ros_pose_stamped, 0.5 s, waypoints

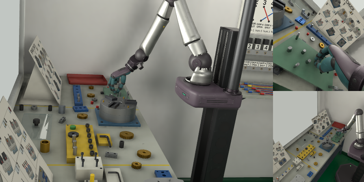R 434 -187 42, 5 0 -100, 100 0 5, 3, tips 16 39 123, 24 56 125, 6 57 125, -10 43 56, -22 42 51. Base. Camera 830 1627 631, -26 -92 -30, -97 23 11
pose: {position: {x: 0.4342, y: -0.1865, z: 0.0420}, orientation: {x: 0.705, y: 0.709, z: 0.018, w: 0.020}}
gripper: {position: 0.0029}
thumb: {thumb_x: 0.0157, thumb_y: 0.0386, thumb_z: 0.1233}
index: {index_x: 0.0237, index_y: 0.0562, index_z: 0.1248}
middle: {middle_x: 0.0059, middle_y: 0.0569, middle_z: 0.1245}
ring: {ring_x: -0.0101, ring_y: 0.0426, ring_z: 0.0560}
little: {little_x: -0.0220, little_y: 0.0419, little_z: 0.0507}
base: {forward: 0.0000, left: 0.0000, turn_left: 0.000}

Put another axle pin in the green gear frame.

pose: {position: {x: 0.4345, y: -0.1860, z: 0.0554}, orientation: {x: 0.706, y: 0.708, z: 0.013, w: 0.014}}
gripper: {position: 0.0123}
thumb: {thumb_x: 0.0157, thumb_y: 0.0344, thumb_z: 0.1233}
index: {index_x: 0.0238, index_y: 0.0614, index_z: 0.1248}
middle: {middle_x: 0.0058, middle_y: 0.0620, middle_z: 0.1247}
ring: {ring_x: -0.0102, ring_y: 0.0422, ring_z: 0.0568}
little: {little_x: -0.0218, little_y: 0.0414, little_z: 0.0517}
